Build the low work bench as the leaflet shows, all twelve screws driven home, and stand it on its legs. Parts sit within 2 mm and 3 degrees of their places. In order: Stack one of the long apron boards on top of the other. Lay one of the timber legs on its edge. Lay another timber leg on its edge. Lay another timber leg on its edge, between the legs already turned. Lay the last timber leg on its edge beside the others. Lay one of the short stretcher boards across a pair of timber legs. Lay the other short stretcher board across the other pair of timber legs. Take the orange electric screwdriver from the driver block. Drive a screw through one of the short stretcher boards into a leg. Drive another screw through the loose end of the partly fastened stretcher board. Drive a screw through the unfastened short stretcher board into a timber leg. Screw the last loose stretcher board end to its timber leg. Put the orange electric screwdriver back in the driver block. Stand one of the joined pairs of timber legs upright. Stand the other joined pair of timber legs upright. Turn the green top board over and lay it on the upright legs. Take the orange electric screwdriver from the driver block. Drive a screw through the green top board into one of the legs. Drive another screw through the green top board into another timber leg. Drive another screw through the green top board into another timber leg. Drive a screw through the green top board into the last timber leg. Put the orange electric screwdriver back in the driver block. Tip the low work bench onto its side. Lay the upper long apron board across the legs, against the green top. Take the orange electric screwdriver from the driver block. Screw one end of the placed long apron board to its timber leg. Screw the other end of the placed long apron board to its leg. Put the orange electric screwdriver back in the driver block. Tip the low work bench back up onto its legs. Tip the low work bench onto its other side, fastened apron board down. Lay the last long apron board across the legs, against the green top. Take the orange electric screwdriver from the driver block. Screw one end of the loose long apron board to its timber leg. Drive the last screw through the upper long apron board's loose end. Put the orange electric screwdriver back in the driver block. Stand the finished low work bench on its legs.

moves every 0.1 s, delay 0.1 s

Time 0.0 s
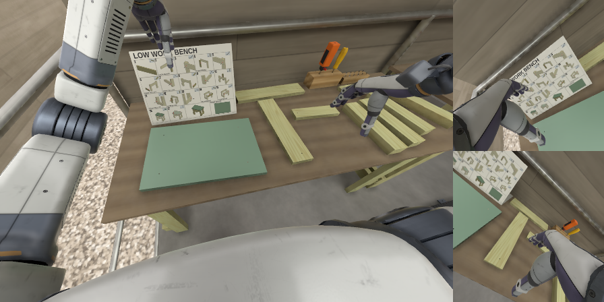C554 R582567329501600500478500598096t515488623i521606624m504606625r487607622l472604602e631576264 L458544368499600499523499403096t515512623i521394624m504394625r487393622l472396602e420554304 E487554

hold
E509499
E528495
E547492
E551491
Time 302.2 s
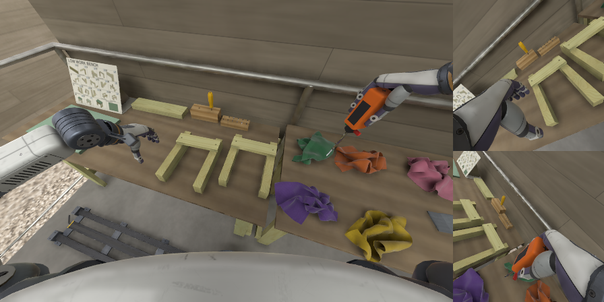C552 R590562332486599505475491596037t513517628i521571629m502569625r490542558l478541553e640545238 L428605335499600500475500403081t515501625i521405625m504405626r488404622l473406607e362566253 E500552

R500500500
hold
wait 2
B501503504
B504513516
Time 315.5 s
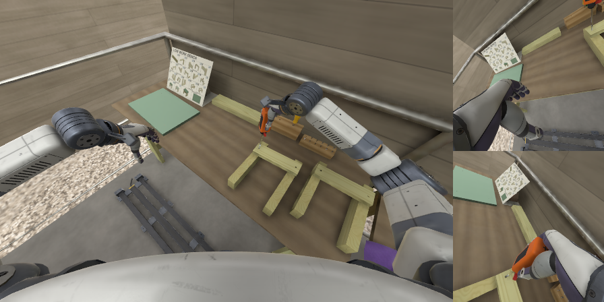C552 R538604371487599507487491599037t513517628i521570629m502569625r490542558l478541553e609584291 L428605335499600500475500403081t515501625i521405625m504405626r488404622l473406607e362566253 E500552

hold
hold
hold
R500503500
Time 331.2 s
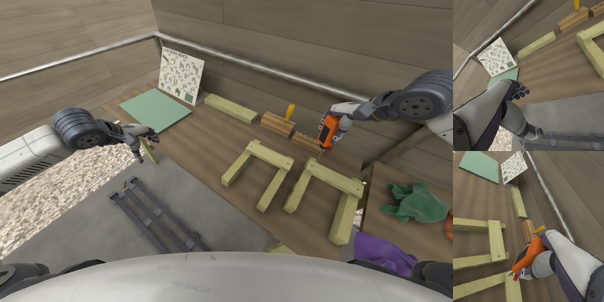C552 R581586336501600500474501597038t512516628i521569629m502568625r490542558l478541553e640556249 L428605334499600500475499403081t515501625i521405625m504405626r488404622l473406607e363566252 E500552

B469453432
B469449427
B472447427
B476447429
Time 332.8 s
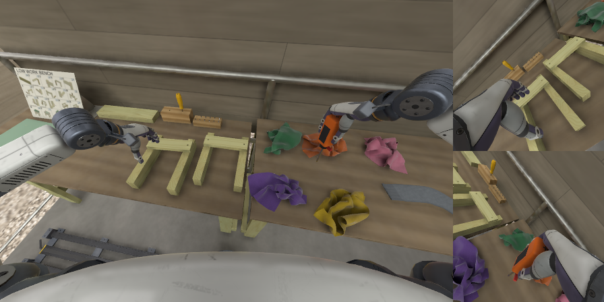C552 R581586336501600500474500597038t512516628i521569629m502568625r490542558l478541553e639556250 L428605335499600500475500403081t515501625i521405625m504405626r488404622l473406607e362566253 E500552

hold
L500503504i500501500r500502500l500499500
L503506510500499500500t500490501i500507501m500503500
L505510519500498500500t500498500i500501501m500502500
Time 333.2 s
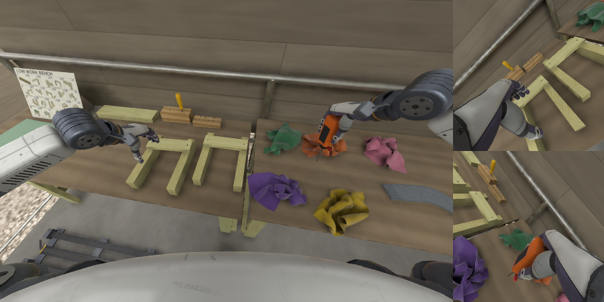C552 R581586336501600500474500597038t512516628i521569629m502568625r490542558l478541553e639556250 L428605335499600500475500403081t515501625i521406625m504405626r488404622l473406607e362567254 E500552

L505514526500497500500t500486501i500508501m500504500
L506519533500496500500t500504499i500498499m500500499
L507522537500496500500t500491500i500505500m500503500
L508525540500496500500t500508499i500495499m500499500
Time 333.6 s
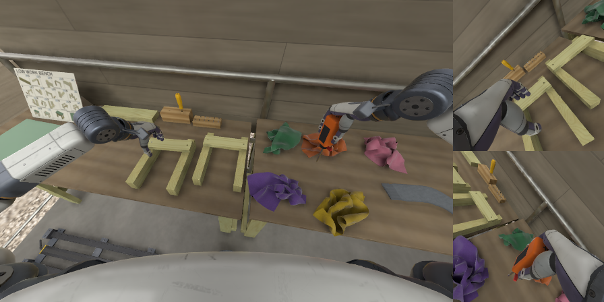C552 R581586336501600500474500597038t512516628i521569629m502568625r490542558l478541553e639556250 L430611345499600500479499402067t515492626i521412626m504408625r488406622l473405607e367575262 E500552

L508526543501495500500t500506499
L509527543501495500500m500498500
L510527541501495500500
L508523537501496501500
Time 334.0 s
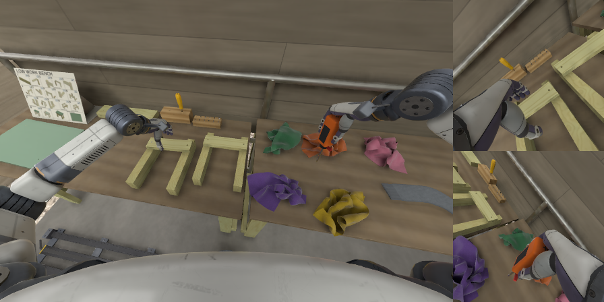C552 R581586336501600500474500597038t512516628i521569629m502568625r490542558l478541553e639556250 L433621362499600499485499401076t515499625i521407625m504407625r488406622l473405607e377586274 E500552

L506519532501497501500
L504512523501498500500
L502508515501498500500
L501504507
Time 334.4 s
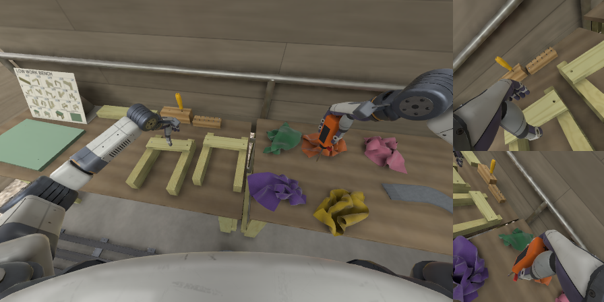C552 R581586336501600500474500597038t512516628i521569629m502568625r490542558l478541553e638556250 L436629374499600499489499401078t515500624i521407625m504407625r488406622l473405607e386591282 E500552

hold
hold
hold
L499505500
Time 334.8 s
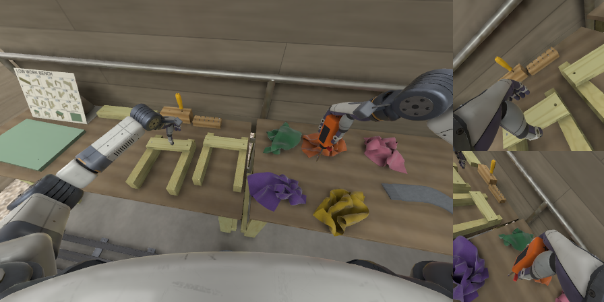C552 R581586336501600500474500597038t512516628i521569629m502568625r490542558l478541553e639556250 L436630377499600500491500400078t515500624i521407625m504407625r488406622l473405607e388591283 E500552

L499511501
L500520502
L500524502
L500525501
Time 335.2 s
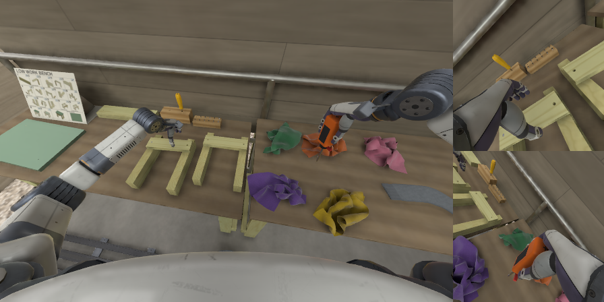C552 R581586336501600500474500597038t512516628i521569629m502568625r490542558l478541553e639556250 L436636377499600500491500400078t515500624i521407625m504407625r488406622l473405607e388593283 E500552

L500523499e502505497
L500522498
L499519499
L500514500
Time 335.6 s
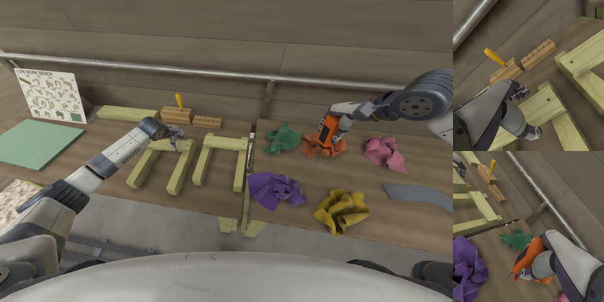C552 R581586336501600500474500597038t512516628i521569629m502568625r490542558l478541553e639556250 L436645377499600500491500400078t515500624i521407625m504407625r488406622l473405607e390595282 E500552

L500510500
hold
hold
hold
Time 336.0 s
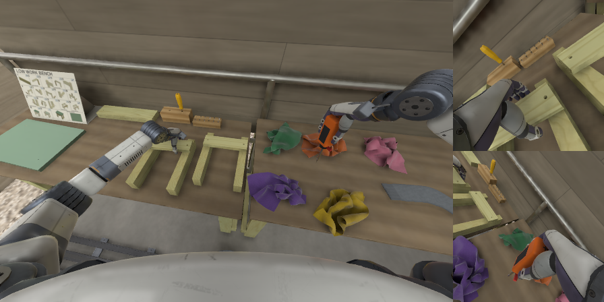C552 R581586336501600500474500597038t512516628i521569629m502568625r490542558l478541553e639556250 L436649377499600500491500400078t515500624i521407625m504407625r488406622l473405607e391597281 E500552

Lt501492500i500508500m500507500
Lt503477500i500520500m500517500
Lt504467501i503510503m499511504
Lt503476499i502521497m500520495
Lt502486499i503522497m500521495
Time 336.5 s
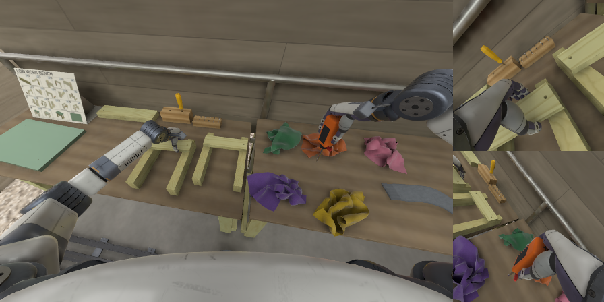C552 R581586336501600500474500597038t512516628i521569629m502568625r490542558l478541553e639556250 L436648377499600500491500400059t517489626i522415627m503415628r488406622l473405607e391597281 E500552

Lt502473498
Lt504455494i500517498m500516497
Lt504451493i499513498m500512497
Lt504453493
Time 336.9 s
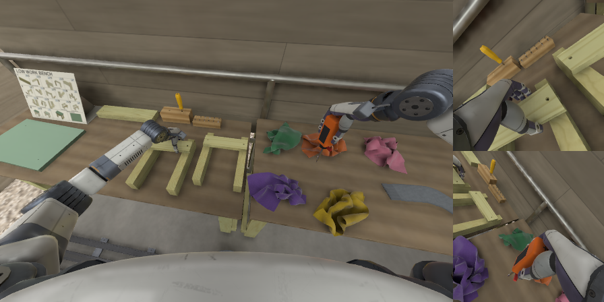C552 R581586336501600500474500597038t512516628i521569629m502568625r490542558l478541553e638556250 L436648377499600499491499400058t518493627i526421626m504420627r488406622l473405607e391597282 E500552

Lt504457493i498518498m500516496
Li498520497m500518496
hold
hold
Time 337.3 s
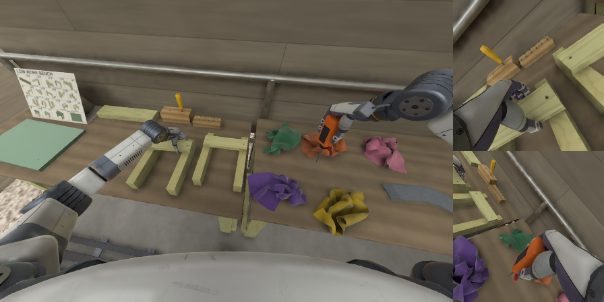C552 R581586336501600500474500597038t512516628i521569629m502568625r490542558l478541553e639556250 L436648377499600499491499400058t518491627i526418626m503418627r488406622l473405607e391597281 E500552

L499502499500501500500
L498501497500502500500
L497501496501503500500
L497501495501503500500
L497501496500502500500
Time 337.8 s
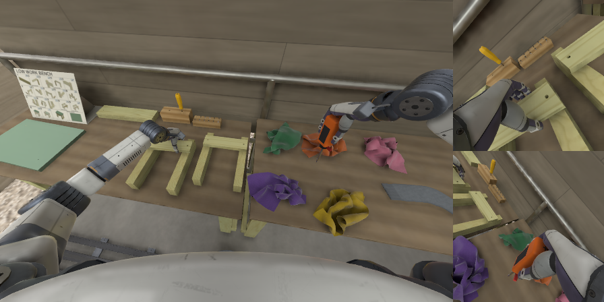C552 R581586336501600500474500597038t512516628i521569629m502568625r490542558l478541553e638556250 L436648377499600499488499401058t520490627i526418626m503418627r488406622l473405607e390596281 E500552

hold
hold
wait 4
L499501499500501500500
L499502498
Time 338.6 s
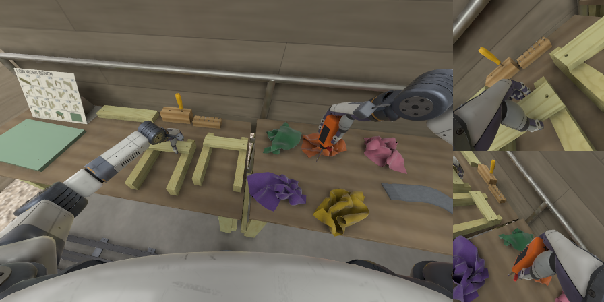C552 R581586336501600500474500597038t512516628i521569629m502568625r490542558l478541553e638556250 L435648376499600500486499401057t521490627i526417626m503418627r488406622l473405607e389596280 E500552

L498502498500502500500
L497501497
L498501497500501500500
hold
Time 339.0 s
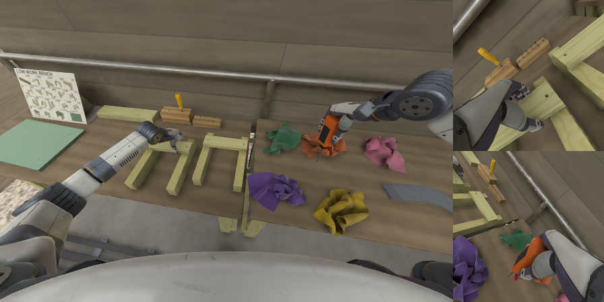C552 R581586336501600500474500597038t512516628i521569629m502568625r490542558l478541553e638556250 L435648375499600500484499401057t521490627i526417626m503418627r488406622l473405607e388596280 E500552

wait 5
L498501500
L498501499500501500500
hold
hold
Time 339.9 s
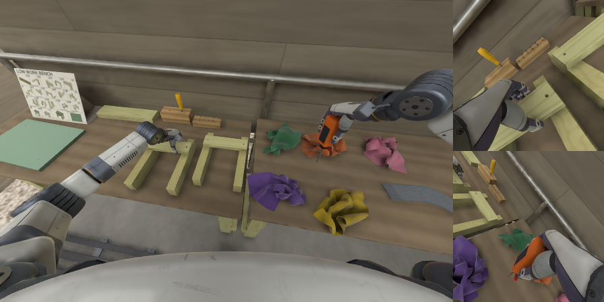C552 R581586336501600500474500597038t512516628i521569629m502568625r490542558l478541553e638556250 L435648375499600500483499401057t522490627i526417626m503418627r488406622l473405607e388596279 E500552

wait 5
Lt500479498i499511499m500509498
Lt501500500i500501500m500501500
Lt500502500i500498500m500498500r500498500l500498499
L499501500t500504500i500496500m500496500r500495500l500496498
Lm500496500r500497500l500498499
Lr500501500l500501501
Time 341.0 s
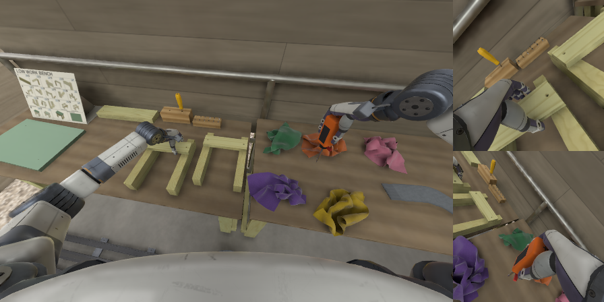C552 R581586336501600500474500597038t512516628i521569629m502568625r490542558l478541553e639556250 L434649375499600499483499402063t522493627i526414626m503415627r488404622l472404606e387595279 E500552

Lt497504500i498492500m500489499r500501500l500501501
Lt495505499i497492500m501490499
Lt495504498i496494499l500499500
L500500500t496503498
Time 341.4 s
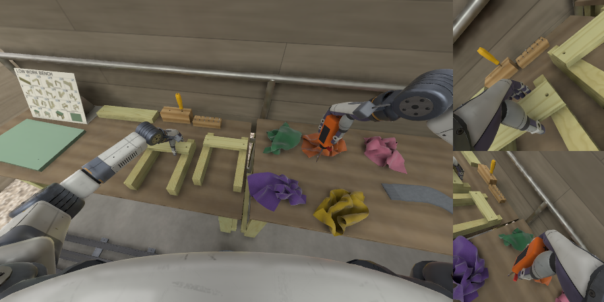C552 R581586336501600500474500597038t512516628i521569629m502568625r490542558l478541553e639556250 L434649375499600500483499402077t519498627i524406626m503405626r488403622l472404607e388596279 E500552

Lt498503498m500500499
L500501499t499503499i499499500
L500499499
L500495499t499501500
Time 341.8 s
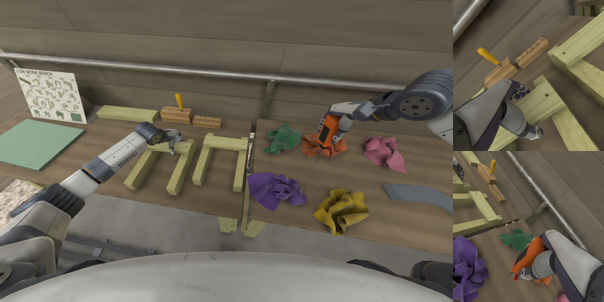C552 R581586336501600500474500597038t512516628i521569629m502568625r490542558l478541553e639556250 L434649375499600500482499402082t516501625i522404626m504404625r488403622l473404607e388596279 E500552

L500488500
L500482500
L500476500
L500470500
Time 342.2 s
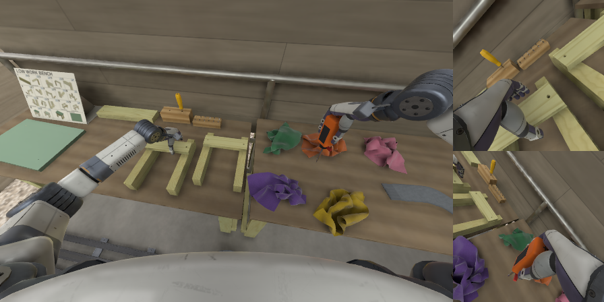C552 R581586336501600500474500597038t512516628i521569629m502568625r490542558l478541553e639556250 L435645375499600500482500402084t515502625i521404626m504404625r488403622l473404607e387594279 E500552

L499466500
L499466500
L500473499
L501480500
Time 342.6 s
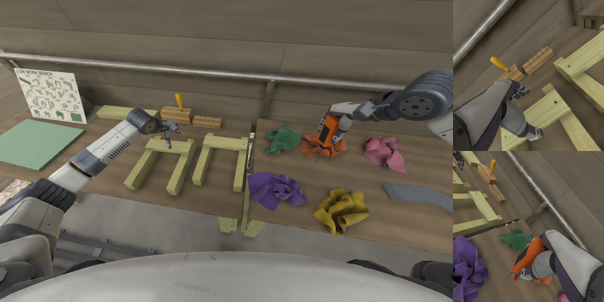C552 R581586336501600500474500597038t512516628i521569629m502568625r490542558l478541553e639556250 L434633375499600500483500402084t515502625i521404626m504404625r488403622l473404607e385590281 E500552

L501488500
hold
hold
hold
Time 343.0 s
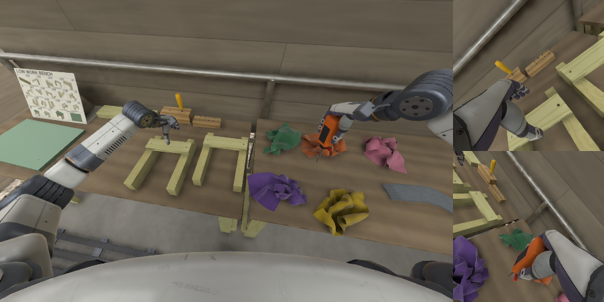C552 R581586336501600500474500597038t512516628i521569629m502568625r490542558l478541553e639556250 L435626375499600500482499402084t515502625i521404626m504404625r488403622l473404607e384588282 E500552

R503494499501500502500
R506489498501500504500
R511482499502500507500
R513477500503500509500
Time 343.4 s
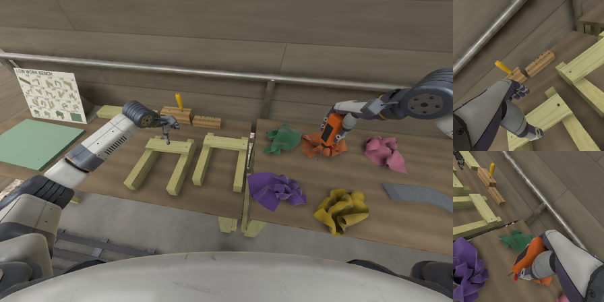C552 R582583336497600501474498597038t512516628i521569629m502568625r490542558l478541553e639554248 L435626375499600500482499402084t515502625i521404626m504404625r488403622l473404607e384588282 E500552

R515475503504500509500
R513478505503500508500
R509484507502500506500
R504490508 L500500500
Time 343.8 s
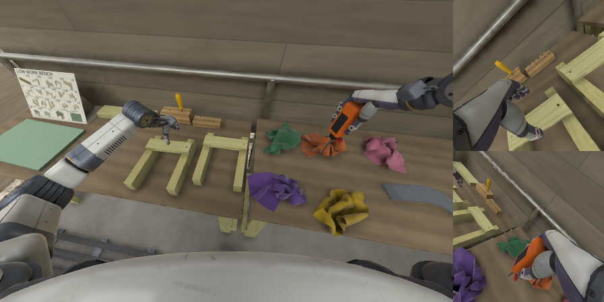C552 R587574338485599505475491596038t512516628i521569629m502568625r490542558l478541553e640549242 L435626375499600500482499402084t515502625i521404626m504404625r488403622l473404607e384588282 E500552

R501495506
hold
hold
hold
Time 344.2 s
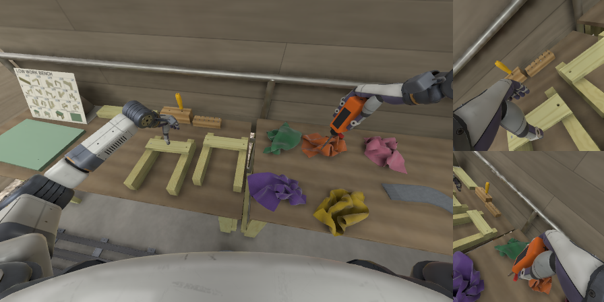C552 R588573340484598506475490596038t512516628i521569629m502568625r490542558l478541553e640550243 L435626374499600500482499402084t515502625i521404626m504404625r488403622l473404607e384588282 E500552

hold
hold
R500500500
hold
hold
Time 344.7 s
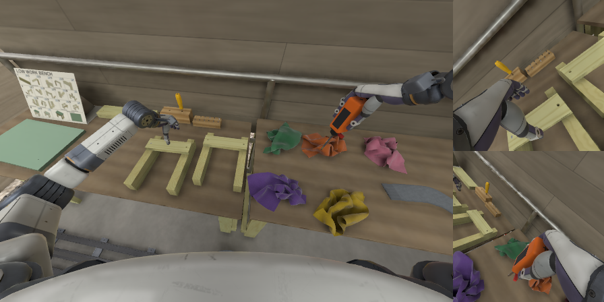C552 R588573340484599506475490596038t512516628i521569629m502568625r490542558l478541553e640550243 L435626374499600500482499402084t515502625i521404626m504404625r488403622l473404607e384588282 E500552

hold
B501503503
B502512511
B504524524
B507536536
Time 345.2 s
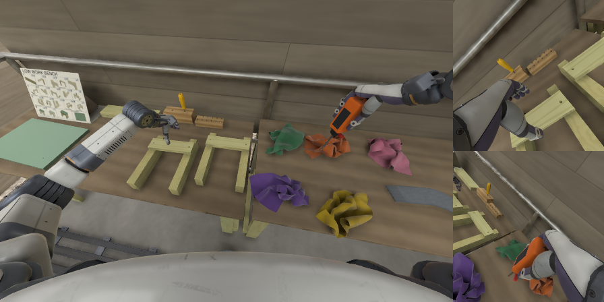C552 R588573340483598506475490596038t512516628i521569629m502568625r490542558l478541553e639550242 L434626375498600500482499402084t515502625i521404626m504404625r488403622l473404607e384588283 E500552

B510547546
B513555554
B517560558
B520561560
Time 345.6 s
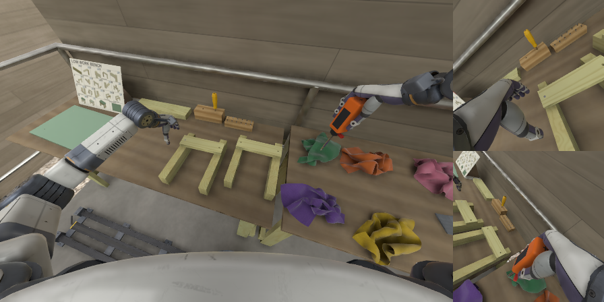C552 R588573340484598505475490596038t512516628i521569629m502568625r490542558l478541553e644550239 L435626374499600500483499402084t515502625i521404626m504404625r488403622l473404607e389588283 E500552

B522559560
B523553556
B522546550
B520537541
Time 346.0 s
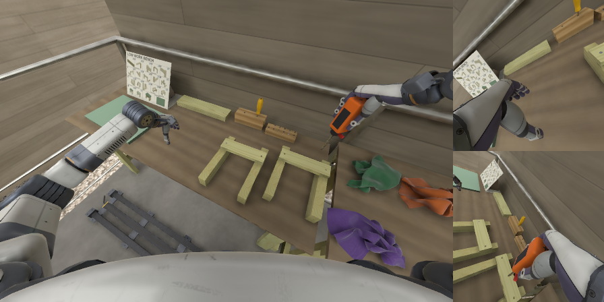C552 R588573340484599505475491596038t512516628i521569629m502568625r490542558l478541553e641550243 L435626374499600500483499402084t515502625i521404626m504404625r488403622l473404607e385588281 E500552

B516526531
B510516519
hold
hold
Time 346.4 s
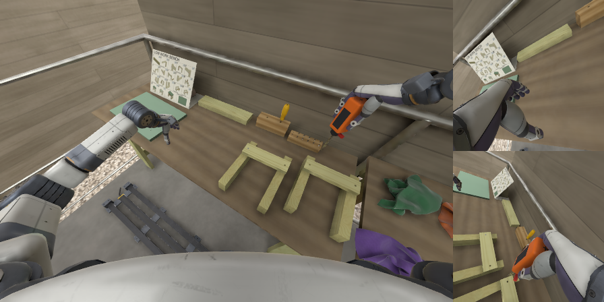C552 R588573339484599505475491596038t512516628i521569629m502568625r490542558l478541553e641550242 L435627374499600499482499402084t515502625i521404626m504404625r488403622l473404607e386588281 E500552

hold
hold
hold
hold
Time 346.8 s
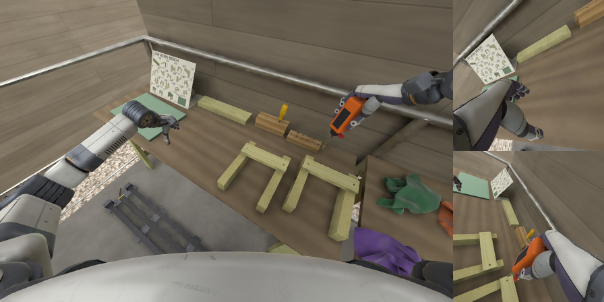C552 R588573340484598506475490596038t512516628i521569629m502568625r490542558l478541553e639550243 L435626375499600500482499402084t515502625i521404626m504404625r488403622l473404607e384588282 E500552

R499499500
hold
hold
hold
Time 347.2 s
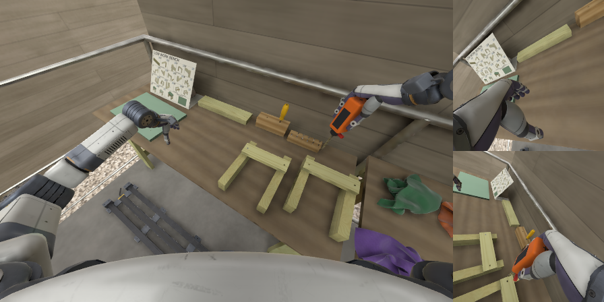C552 R588573340484599506475490596038t512516628i521569629m502568625r490542558l478541553e640550243 L435626375499600500482499402084t515502625i521404626m504404625r488403622l473404607e384588282 E500552

hold
R500502506500502500500
R503506513500504500500
R506512525500508500500
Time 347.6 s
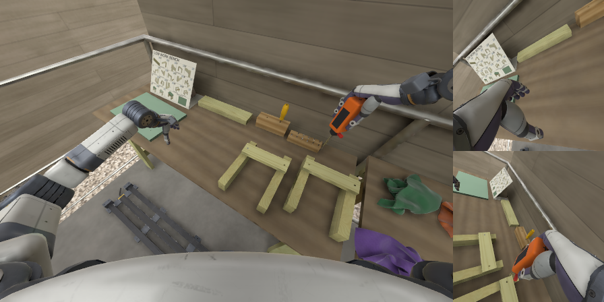C552 R588574341484598506477490597038t512516628i521569629m502568625r490542558l478541553e640551244 L435626375499600500482499402084t515502625i521404626m504404625r488403622l473404607e384588282 E500552

R509517536500511500500
R510522546500513500500
R511524551500514499500
R510526553501514499500
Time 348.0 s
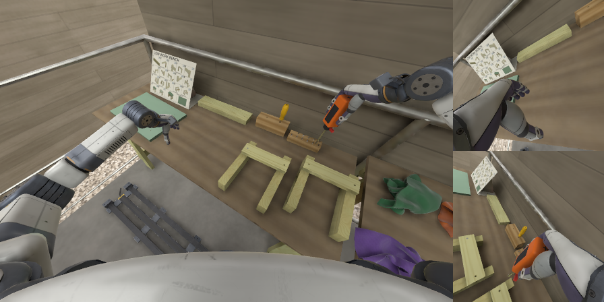C552 R592582356484598508491491599038t512516628i521569629m502568625r490542558l478541553e637560255 L435626374499600500482499402084t515502625i521404626m504404625r488403622l473404607e384588282 E500552

R510527554501515499500
R510526553501515499500
R510524552501515499500
R510524552501515499500
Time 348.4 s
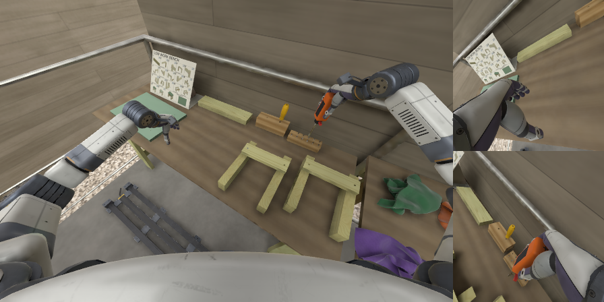C552 R596593378487599511511491599038t512516628i521569629m502568625r490542558l478541553e629571272 L435626374499600500482499402084t515502625i521404626m504404625r488403622l473404607e384588282 E500552

R510524551501515499500e471509538
R511524550501515500500e469506537
R511524546501513499500e468504535
R508523536501510499500e472503528
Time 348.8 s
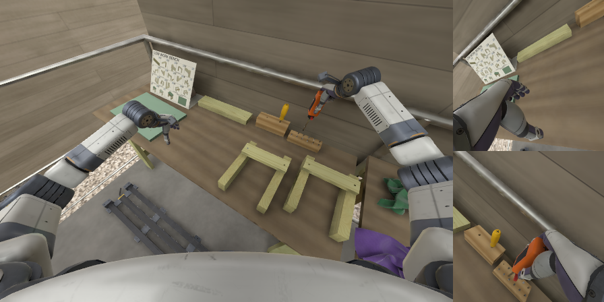C552 R601603399489599513531491595038t512516628i521569629m502568625r490542558l478541553e617575287 L435626374499600500482499402084t515502625i521404626m504404625r488403622l473404607e384588282 E500552

R505520526501508499500
R503514513
R502508504
hold
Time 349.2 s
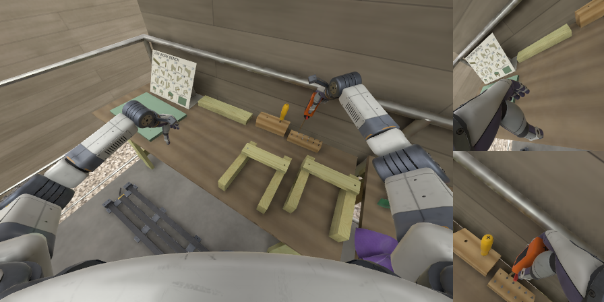C552 R603611408491599514539491592038t512516628i521569629m502568625r490542558l478541553e607576296 L435626374499600500482499402084t515502625i521404626m504404625r488403622l473404607e384588281 E500552

hold
R500498500
hold
hold
R500502500
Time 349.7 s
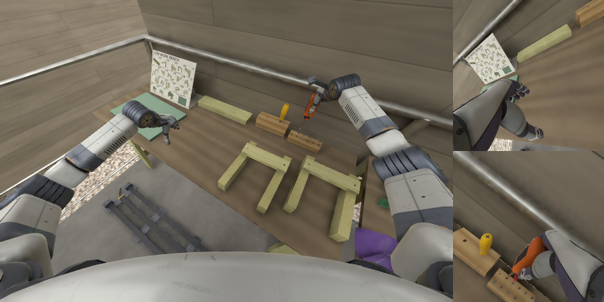C552 R603612408491599514539490591038t512516628i521569629m502568625r490542558l478541553e607577296 L435626374499600500482499402084t515502625i521404626m504404625r488403622l473404607e384588282 E500552

R501505500
R501508500
R501508500
R501508500
